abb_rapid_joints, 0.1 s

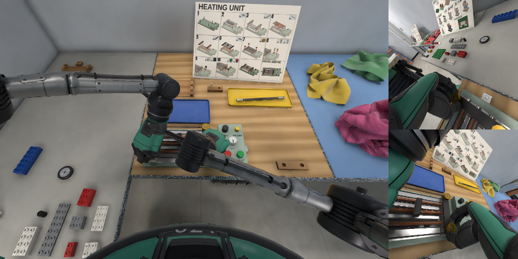R joints 28 22 -66 119 -6 -113 93, 354 -39 867, 0 1 -100, 85 -52 0, 18, tips 15 30 124, 24 62 125, 5 63 125, -10 43 56, -22 42 51. L joints 83 29 -106 92 100 -100 -147, 358 137 867, 0 -1 -100, 85 -53 0, 17, tips 15 -31 124, 24 -63 125, 6 -63 125, -10 -43 56, -22 -42 51. Torso joints 318. Base. Head 0 52. Camera 99 0 1363, 57 0 -82, 0 -100 0
T_ROB_R: MoveAbsJ [28.3,21.6,-66.2,119.1,-5.7,-113.0,92.6], vmax, fine, tool0;
T_ROB_R: g_MoveTo 17.8;
T_ROB_R: Set_thumb [15.2,29.7,124.3];
T_ROB_R: Set_index [23.9,62.5,125.4];
T_ROB_R: Set_middle [5.5,62.7,124.9];
T_ROB_R: Set_ring [-10.0,43.3,55.7];
T_ROB_R: Set_little [-21.8,41.9,50.9];
T_ROB_L: MoveAbsJ [82.8,29.0,-106.1,92.1,100.0,-100.4,-147.5], vmax, fine, tool0;
T_ROB_L: g_MoveTo 17.2;
T_ROB_L: Set_thumb [15.4,-30.5,123.8];
T_ROB_L: Set_index [23.9,-62.6,124.8];
T_ROB_L: Set_middle [6.0,-62.9,124.6];
T_ROB_L: Set_ring [-10.1,-43.4,55.7];
T_ROB_L: Set_little [-21.8,-41.5,51.0];
Set_torso [317.6];
Set_base [0.0,0.0,0.0];
Set_head [-0.1,52.1];

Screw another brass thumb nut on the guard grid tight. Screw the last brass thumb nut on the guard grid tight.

T_ROB_R: MoveAbsJ [28.5,21.4,-66.3,118.9,-5.7,-113.3,92.3], vmax, fine, tool0;
T_ROB_R: g_MoveTo 2.9;
T_ROB_R: Set_thumb [18.2,42.7,120.3];
T_ROB_R: Set_index [22.8,56.4,123.4];
T_ROB_R: Set_middle [5.6,56.2,122.5];
T_ROB_R: Set_ring [-10.1,43.6,55.6];
T_ROB_R: Set_little [-21.3,41.4,51.4];
T_ROB_L: MoveAbsJ [82.8,29.0,-106.1,92.3,99.9,-100.5,-147.1], vmax, fine, tool0;
T_ROB_L: g_MoveTo 2.3;
T_ROB_L: Set_thumb [15.4,-50.5,116.8];
T_ROB_L: Set_index [21.9,-54.6,121.8];
T_ROB_L: Set_middle [6.0,-54.9,120.6];
T_ROB_L: Set_ring [-10.2,-43.7,55.5];
T_ROB_L: Set_little [-21.4,-41.3,51.5];
Set_base [0.0,0.1,0.0];
